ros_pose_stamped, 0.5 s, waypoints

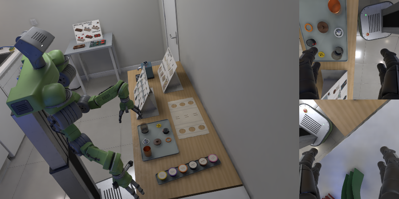R 236 -439 217, 7 -1 -100, 63 -77 5, 126, tips 18 -74 147, 18 74 147, -18 74 147, -18 -74 147. L 385 47 242, 2 -3 -100, -98 22 -2, 126, tips 18 74 147, 18 -74 147, -18 -74 147, -18 74 147. Base. Camera 300 -1043 1203, 17 77 -61, 93 -33 -15
right_pose: {position: {x: 0.2359, y: -0.4387, z: 0.2173}, orientation: {x: 0.941, y: 0.336, z: 0.033, w: 0.015}}
right_gripper: {position: 0.1261}
right_thumb: {thumb_x: 0.0184, thumb_y: -0.0738, thumb_z: 0.1467}
right_index: {index_x: 0.0184, index_y: 0.0736, index_z: 0.1467}
right_middle: {middle_x: -0.0184, middle_y: 0.0736, middle_z: 0.1467}
right_ring: {ring_x: -0.0184, ring_y: -0.0736, ring_z: 0.1467}
left_pose: {position: {x: 0.3846, y: 0.0471, z: 0.2416}, orientation: {x: 0.624, y: -0.781, z: 0.016, w: 0.002}}
left_gripper: {position: 0.1261}
left_thumb: {thumb_x: 0.0184, thumb_y: 0.0740, thumb_z: 0.1466}
left_index: {index_x: 0.0184, index_y: -0.0741, index_z: 0.1465}
left_middle: {middle_x: -0.0184, middle_y: -0.0741, middle_z: 0.1465}
left_ring: {ring_x: -0.0184, ring_y: 0.0741, ring_z: 0.1465}
base: {forward: 0.0000, left: 0.0000, turn_left: 0.000}

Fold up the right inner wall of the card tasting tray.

right_pose: {position: {x: 0.2710, y: -0.4747, z: 0.2165}, orientation: {x: 0.893, y: 0.446, z: 0.029, w: 0.048}}
right_gripper: {position: 0.1061}
right_thumb: {thumb_x: 0.0184, thumb_y: -0.0604, thumb_z: 0.1468}
right_index: {index_x: 0.0184, index_y: 0.0601, index_z: 0.1469}
right_middle: {middle_x: -0.0184, middle_y: 0.0601, middle_z: 0.1469}
right_ring: {ring_x: -0.0184, ring_y: -0.0601, ring_z: 0.1469}
left_pose: {position: {x: 0.3994, y: 0.0535, z: 0.2502}, orientation: {x: 0.561, y: -0.827, z: 0.016, w: -0.028}}
left_gripper: {position: 0.1066}
left_thumb: {thumb_x: 0.0184, thumb_y: 0.0605, thumb_z: 0.1467}
left_index: {index_x: 0.0184, index_y: -0.0605, index_z: 0.1468}
left_middle: {middle_x: -0.0184, middle_y: -0.0605, middle_z: 0.1468}
left_ring: {ring_x: -0.0184, ring_y: 0.0605, ring_z: 0.1468}
